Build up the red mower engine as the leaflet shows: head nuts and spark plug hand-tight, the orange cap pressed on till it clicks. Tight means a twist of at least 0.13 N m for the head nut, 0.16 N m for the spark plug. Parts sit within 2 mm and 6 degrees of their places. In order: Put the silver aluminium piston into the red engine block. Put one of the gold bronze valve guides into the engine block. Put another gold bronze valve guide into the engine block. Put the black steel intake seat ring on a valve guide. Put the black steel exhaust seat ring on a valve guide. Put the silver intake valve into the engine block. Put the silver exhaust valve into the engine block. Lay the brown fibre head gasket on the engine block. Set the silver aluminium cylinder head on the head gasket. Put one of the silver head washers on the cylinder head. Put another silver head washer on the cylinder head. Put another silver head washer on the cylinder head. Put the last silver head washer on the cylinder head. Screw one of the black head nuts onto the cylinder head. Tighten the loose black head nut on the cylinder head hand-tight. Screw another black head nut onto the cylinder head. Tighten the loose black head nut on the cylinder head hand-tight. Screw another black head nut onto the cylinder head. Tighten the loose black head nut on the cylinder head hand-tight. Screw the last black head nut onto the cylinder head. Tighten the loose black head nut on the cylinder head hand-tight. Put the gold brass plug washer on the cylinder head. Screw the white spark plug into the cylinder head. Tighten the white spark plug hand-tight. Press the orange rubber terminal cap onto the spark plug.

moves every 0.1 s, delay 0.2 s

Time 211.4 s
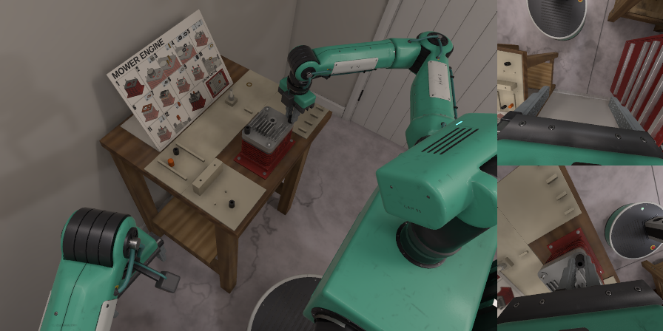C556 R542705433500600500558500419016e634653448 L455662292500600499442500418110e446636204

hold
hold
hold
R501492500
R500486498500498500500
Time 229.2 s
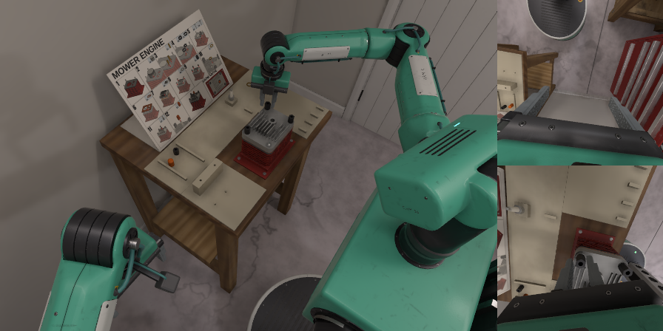C556 R524704446500600500599500489024e617649452 L455662292500600500442500418110e446636205

R501498499500444501500e499498500
R501499499500443501500
R501499499501443500500
R501500499501443500500
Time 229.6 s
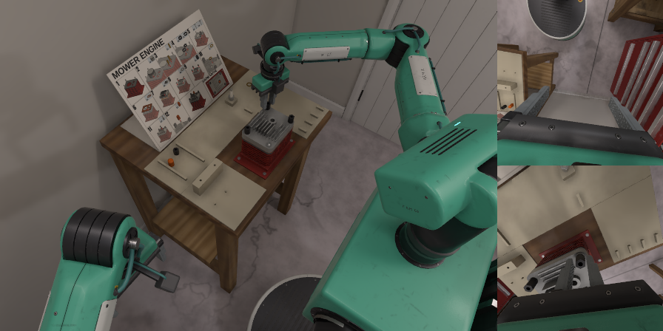C556 R524704446500600500573500569024e617650452 L455662292500600500442500418110e446636205

R500500500500443500500e497498500
R501499500500444500500
R501498499500443500500
R501499499500443500500
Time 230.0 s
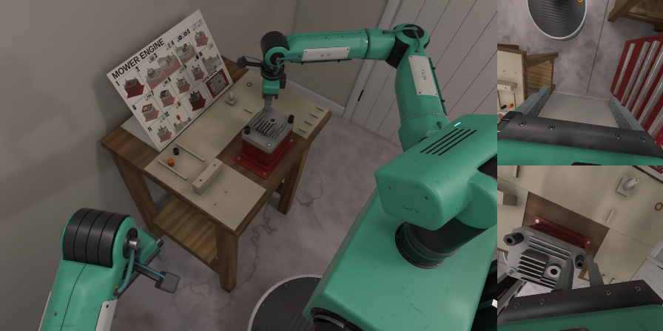C556 R524705446500600500493500600024e617650452 L455662292500600500442500418110e446636205

R500499499500443500500
R501499499500443500500e497498500
R501499499500444500500
R501499500500444500500
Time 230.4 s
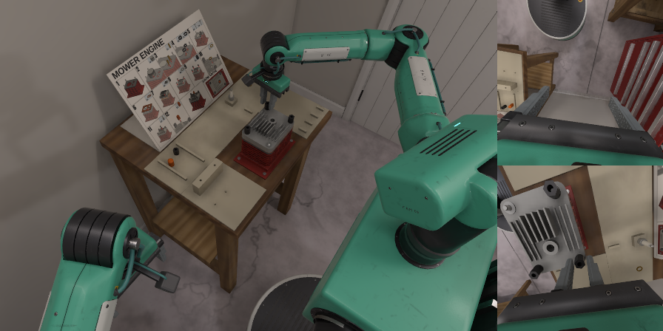C556 R524704446500600500426500567024e617650452 L455662292500600500442500418110e446636205

R501499500500443500500
R501499499500443501500e498498500
R501500499500443500500
R501499499501447500500
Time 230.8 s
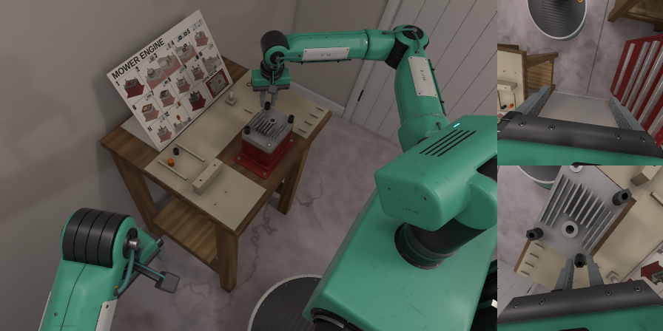C556 R524704446500600500403500477024e617650452 L455662292500600500442500418110e446637205

R500500499501467500500
R500499499500492500476
R501499500500523500500
R501499499500546500500
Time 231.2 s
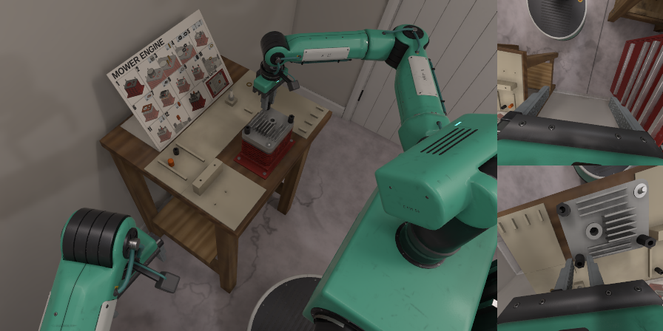C556 R524705446500600500434500425024e617650452 L455662292500600500442500418110e446636205

R500499499500555500500e497497500
R500499499500557501500
R500499499500557501500
R500499499500558500500
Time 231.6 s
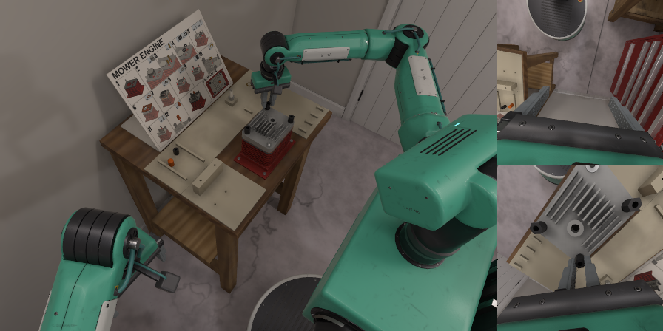C556 R524705446500600500402500482016e617650452 L455662292500600500442500418110e446636205

R500499499500557501500
R500499499500557501500e499497500
R500499499500557501500
R500499499500557501500
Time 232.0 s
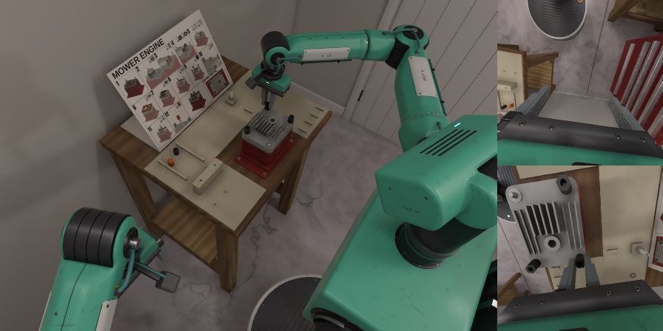C556 R524705446500600500424500564016e617650452 L455662292500600500442500418110e446636205

R500499499500557501500
R499499499500557501500
R499499499500558501500e497497500
R499499500500558501500
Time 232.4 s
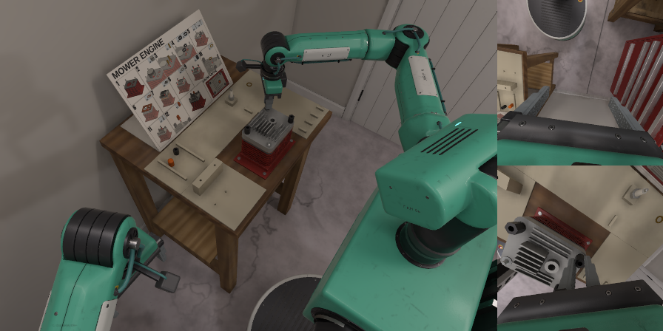C556 R524705446500600500500500600016e617650452 L455662292500600499442500418110e446636205

R499499500500558501500
R500499500500557501500
R500499500500557501500
R500499500500557501500e499498500
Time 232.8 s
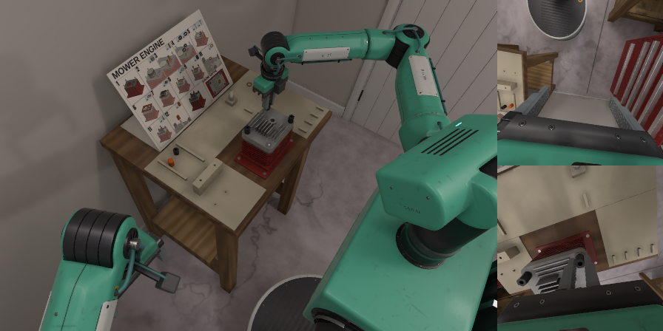C556 R524705446500600500569500572016e617650452 L455662292500600500442500418110e446636205

R500499500500556501500
R500499500500556500500
R500499500500557500500
R500499500500558500500e497496500
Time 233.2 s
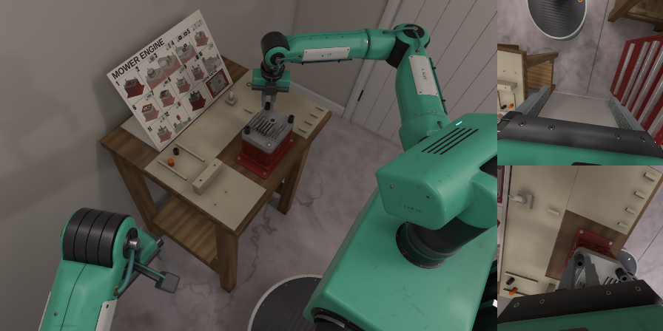C556 R524705446500600500599500483016e617649452 L455662292500600500442500418110e446636205

R500499500500557501500
R500499500500553501500
R500499500500532500500
R500499500500512500500
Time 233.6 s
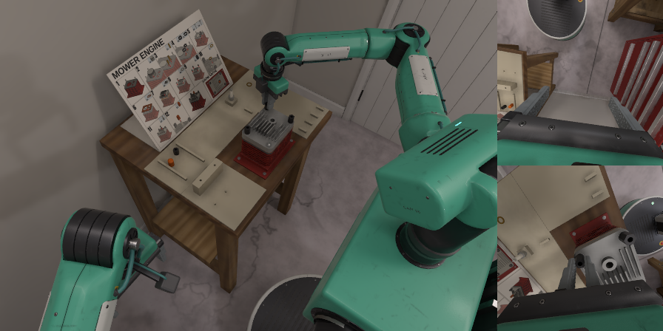C556 R524705446500600500551500414016e617649452 L455662292500600500442500418110e446636205

hold
hold
R501499499500500500500
hold
hold
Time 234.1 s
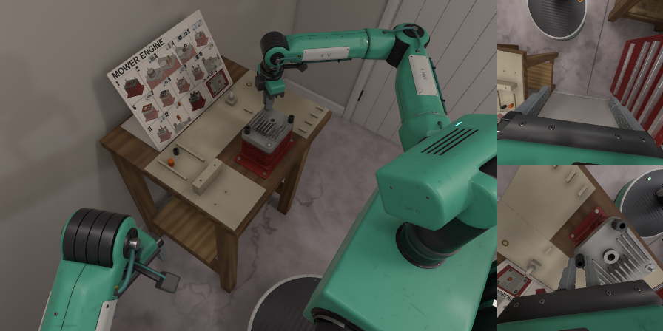C556 R524705446500600500532500405016e617649452 L455662292500600500442500418110e446636205

hold
R500499499500475500515
R500499500500451500508
R501499500500444500500
R501499499500443500500e498498500
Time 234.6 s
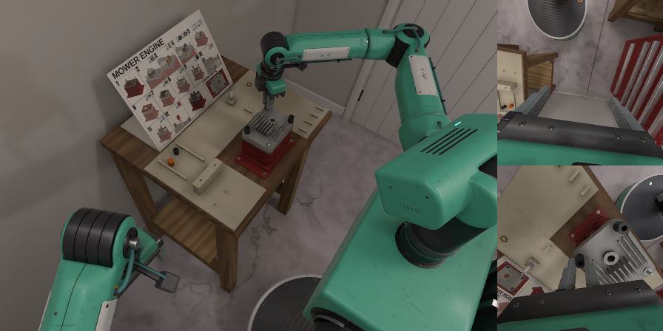C556 R524705446500600500547500412024e617649452 L455662292500600500442500418110e446636205

R501499499500443500500
R501498499500443501500
R501499499501443501500
R501499499501444500500
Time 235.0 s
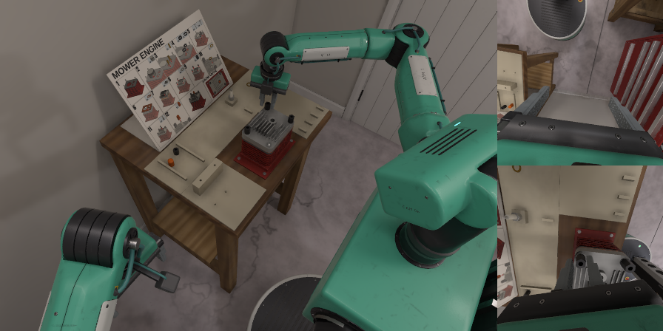C556 R524705446500600500595500468024e617649452 L455662292500600500442500418110e446636205

R501500499500443500500e496497500
R500500500500443500500
R501499500501442500500
R501499499500442500500
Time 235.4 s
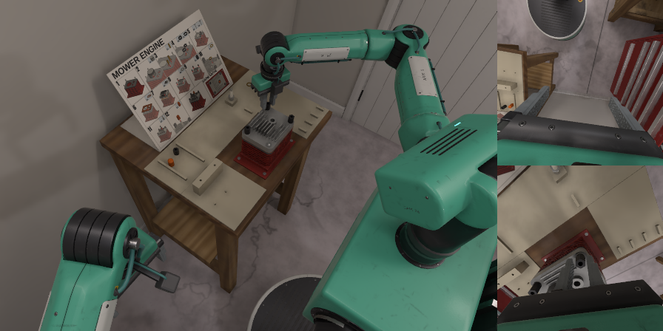C556 R524705446500600500580500560024e617650452 L455662292500600500442500418110e446636205

R501499499500444500500
R501499499500443500500e498498500
R501499499500442500500
R500499499500443500500
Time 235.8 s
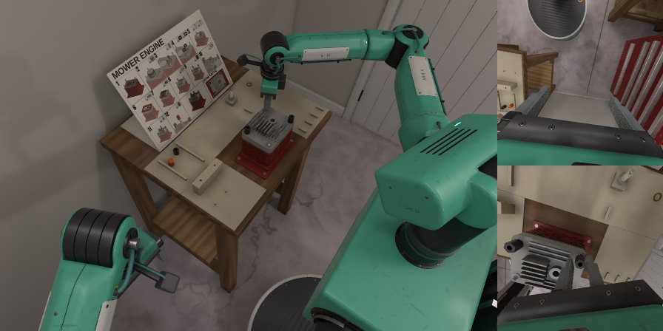C556 R524705446500600500505500600024e617650452 L455662292500600500442500418110e446636205

R501499500500443501500
R501499500500444501500
R501499499501444500500e497497500
R501499499501443500500
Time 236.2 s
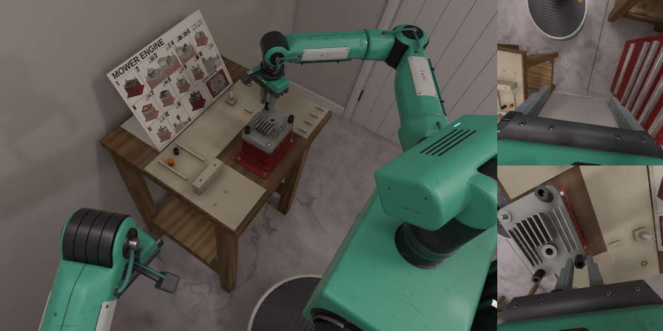C556 R524705446500600500426500567024e617650452 L455662292500600500442500418110e446636205

R501499499500443500500
R501499499500444500500
R501499500500444500500
R501499500501447500500e496498500
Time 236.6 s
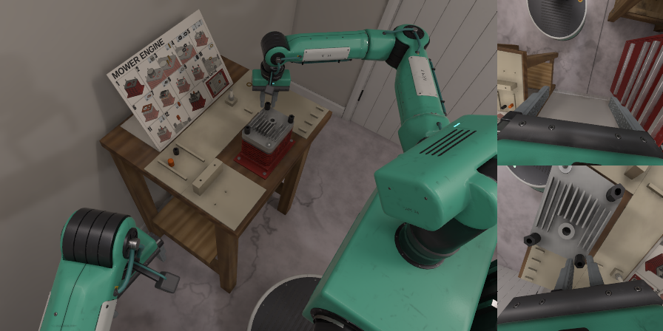C556 R524705446499600500401499487024e617650452 L455662292500600500442500418110e446636205

R500499499501467500500
R500499498500493500476
R501500499500523500500
R501499500500546500500
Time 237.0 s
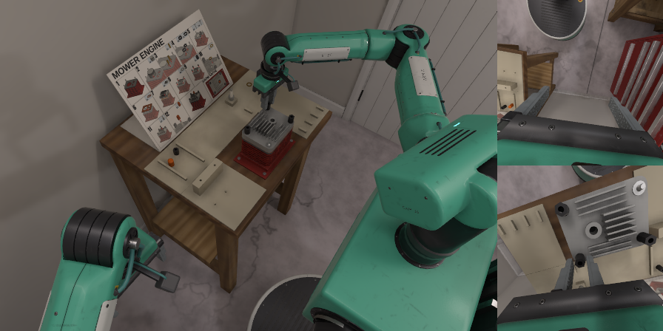C556 R524705446499600500434500425024e617650452 L455662292500600500442500418110e446636205

R500499499499555500500
R500499499500557500500e497497500
R500499499500557500500
R500499499500557500500
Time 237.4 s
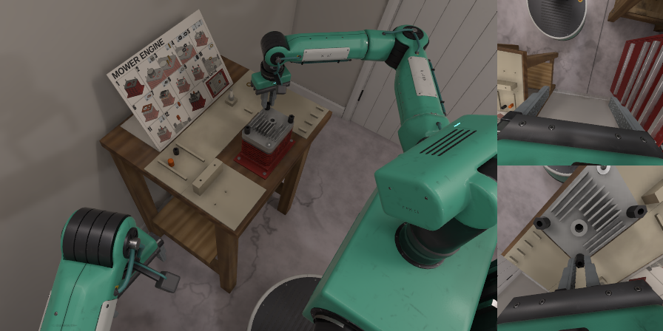C556 R524705446500600500408500462016e617651452 L455662292500600500442500418110e446636205

R500499499500557501500
R500499499500557501500
R500499499500557501500e497497500
R500499499500557501500
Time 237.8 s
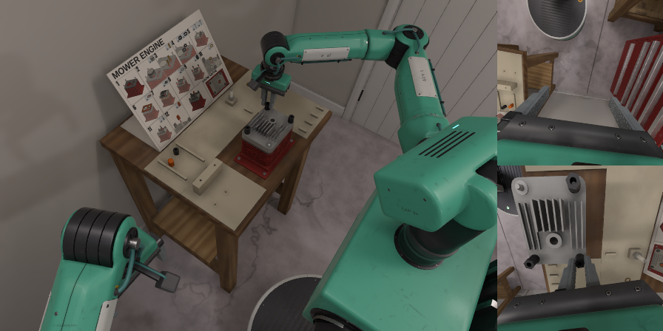C556 R524705446500600500417500556016e617650452 L455662292500600500442500418110e446637205

R499499499500557501500
R499499499500558500500
R499499499500557501500
R499499500500556501500e498497500
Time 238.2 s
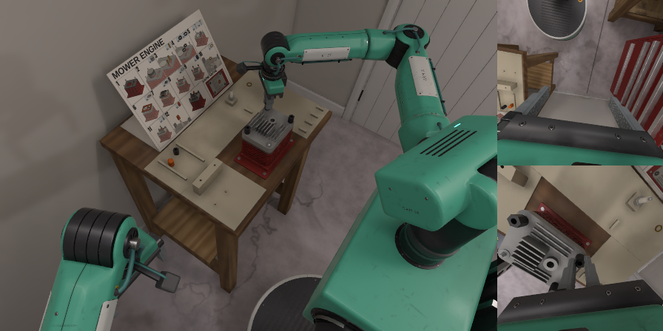C556 R524705446500600500489500599016e617650452 L455662292500600500442500418110e446637205

R499499500500557501500
R500499500500558501500
R500499500500557500500
R500499500500557500500
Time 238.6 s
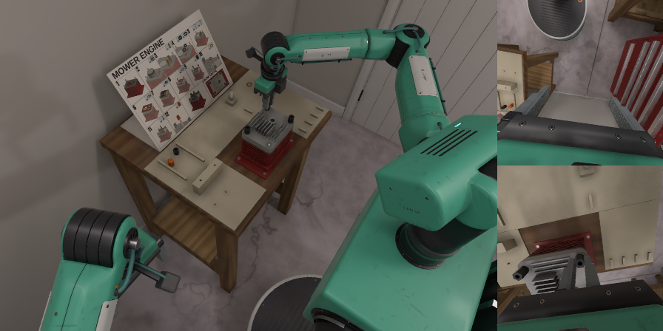C556 R524705446500600500569500572016e617649452 L455662292500600500442500418110e446636205

R500499500500558501500e498498500
R500499500500557501500
R500499500500557500500
R500499500500556500500
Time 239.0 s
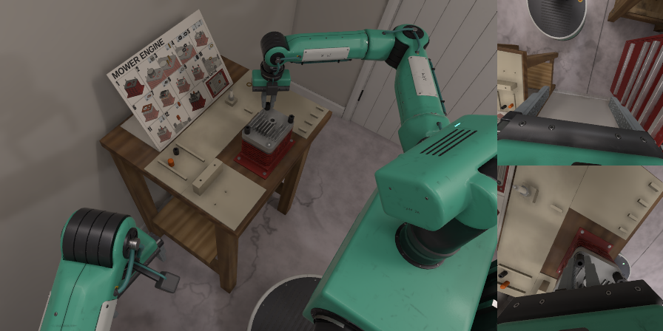C556 R524705445500600500600500494016e617650452 L455662292500600500442500418110e446636205

R500499500500557500500e497498500
R500499500500552500500
R500499500500533500500
R500499500500512500500
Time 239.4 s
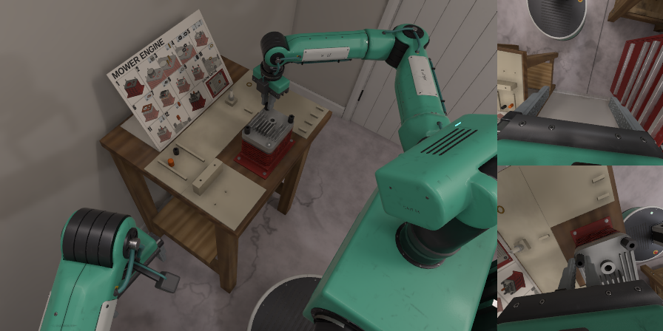C556 R524705446500600500560500420016e617649452 L455662292500600500442500418110e446636205

hold
hold
R501499500500476500515
R501499500500453500508
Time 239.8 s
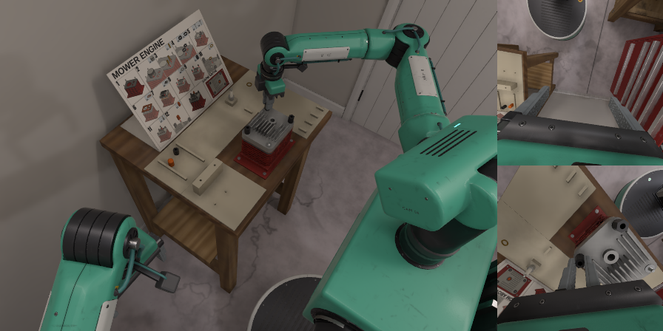C556 R524705446500600500533500406016e617649452 L455662292500600500442500418110e446637205

R500499500500445500500e498498500
R501499499500445501500 Le500497500
R501499499501445501500e498500500
R501499499501445500500
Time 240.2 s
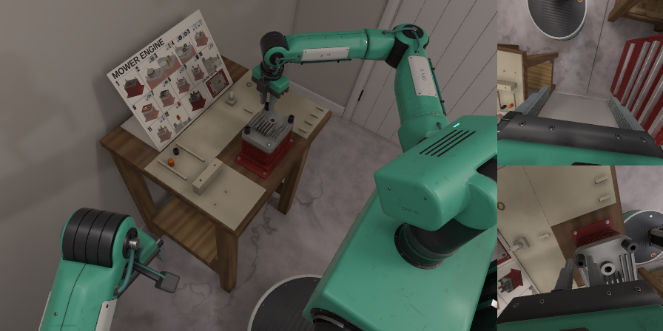C556 R524705446500600500571500430024e617649452 L455662292500600500442500418110e446637205

R501500499500445500500
R501498500500445500500
R501500499501445500500
R501499499501446500500e498499501
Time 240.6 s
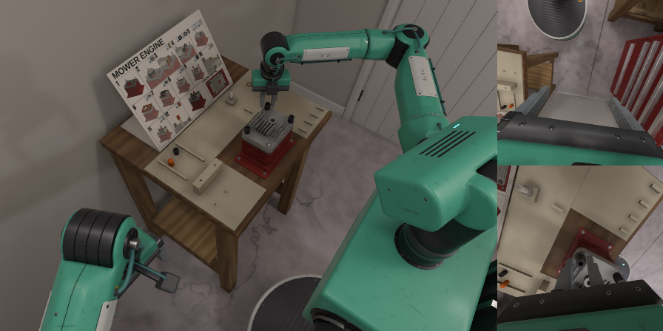C556 R524705446500600500599500516024e617650452 L455662292500600500442500418110e446636205

R501499499500445500500 Le499499501
R501499499500445500500e498499500
R501500500500446500500
R500498500500446500500
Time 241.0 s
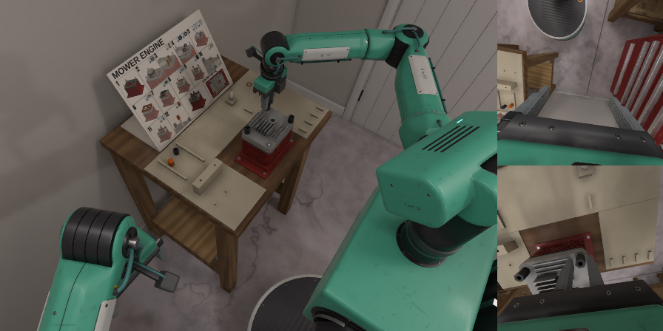C556 R524705446500600500553500584024e617650452 L455662292500600500442500418110e446635204

R501500499500445500500
R501499499500445501500e499499500
R501499499500445500500
R501499499501445500500
